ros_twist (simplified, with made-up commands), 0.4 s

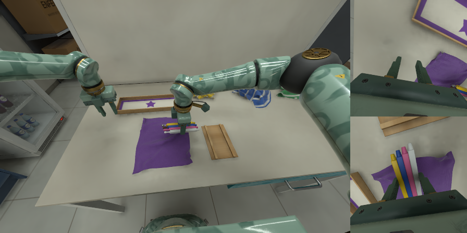R 488 -69 871, 0 -1 -100, -100 0 0, 52. L 562 251 920, 0 1 -100, 17 -98 -1, 39. Base. Head -6 49. Camera 170 -7 1308, 66 -6 -75, -10 -100 0

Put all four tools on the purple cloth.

right_twist: {linear: {x: 0.026, y: 0.101, z: -0.029}, angular: {x: 0.00, y: 0.00, z: 0.00}}
right_gripper: {position: 0.045}
left_twist: {linear: {x: 0.000, y: 0.000, z: 0.000}, angular: {x: 0.00, y: 0.00, z: 0.00}}
left_gripper: {position: 0.039}
cmd_vel: {linear: {x: 0.000, y: 0.000}, angular: {z: 0.000}}
head: {pan: 0.00, tilt: 0.00}
